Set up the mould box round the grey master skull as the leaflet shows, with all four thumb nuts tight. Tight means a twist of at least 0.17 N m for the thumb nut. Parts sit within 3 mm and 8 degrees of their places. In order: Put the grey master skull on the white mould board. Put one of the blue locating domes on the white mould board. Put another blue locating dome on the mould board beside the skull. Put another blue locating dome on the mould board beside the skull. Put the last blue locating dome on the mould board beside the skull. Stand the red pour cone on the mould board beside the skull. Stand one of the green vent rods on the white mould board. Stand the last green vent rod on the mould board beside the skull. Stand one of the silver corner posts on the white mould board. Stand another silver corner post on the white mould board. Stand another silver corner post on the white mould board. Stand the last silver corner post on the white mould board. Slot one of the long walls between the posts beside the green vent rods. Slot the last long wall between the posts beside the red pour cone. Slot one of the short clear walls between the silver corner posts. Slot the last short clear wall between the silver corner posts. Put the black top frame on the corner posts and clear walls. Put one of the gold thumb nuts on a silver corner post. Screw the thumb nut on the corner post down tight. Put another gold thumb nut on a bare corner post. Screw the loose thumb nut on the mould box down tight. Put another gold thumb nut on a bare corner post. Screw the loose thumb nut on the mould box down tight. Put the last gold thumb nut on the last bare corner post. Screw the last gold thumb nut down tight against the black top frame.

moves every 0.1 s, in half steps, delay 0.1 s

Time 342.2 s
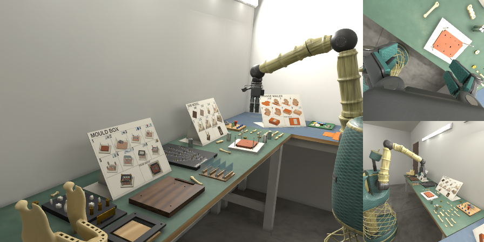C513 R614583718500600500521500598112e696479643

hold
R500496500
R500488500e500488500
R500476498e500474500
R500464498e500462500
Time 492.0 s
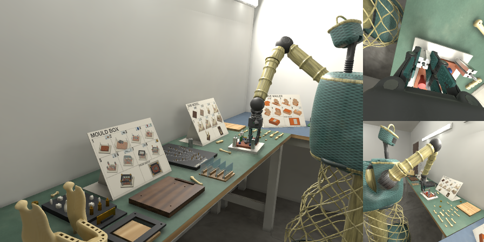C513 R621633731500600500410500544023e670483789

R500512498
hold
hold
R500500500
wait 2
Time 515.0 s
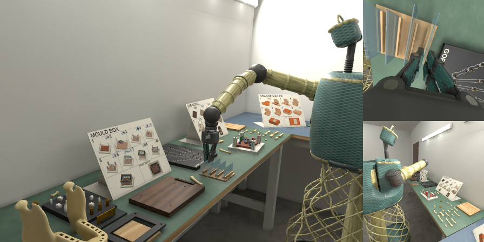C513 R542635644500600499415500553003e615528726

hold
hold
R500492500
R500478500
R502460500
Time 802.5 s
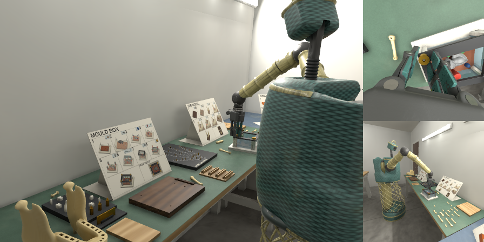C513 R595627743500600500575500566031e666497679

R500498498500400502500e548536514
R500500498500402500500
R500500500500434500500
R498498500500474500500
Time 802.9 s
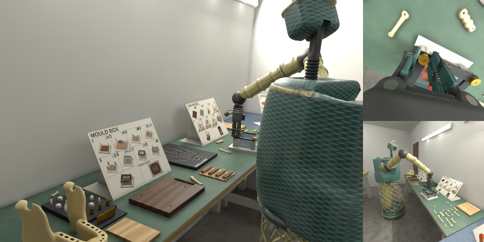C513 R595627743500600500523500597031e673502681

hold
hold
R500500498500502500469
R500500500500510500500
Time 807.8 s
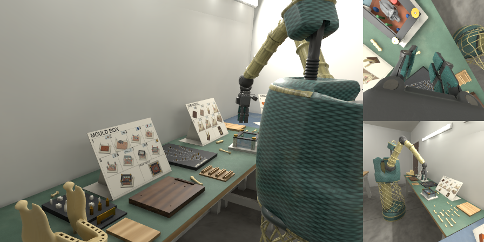C513 R598596716500600500503500400040e635454639

hold
hold
hold
hold
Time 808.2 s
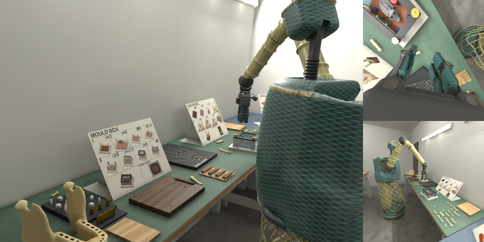C513 R598596716500600500503500400040e635454639

hold
hold
hold
hold
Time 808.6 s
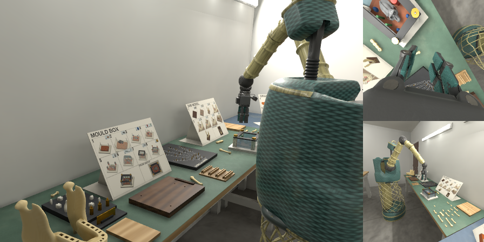C513 R598596716500600500503500400040e635454639

hold
hold
hold
hold
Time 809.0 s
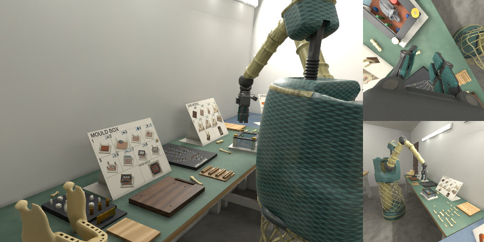C513 R598596716500600500503500400040e635454639

done
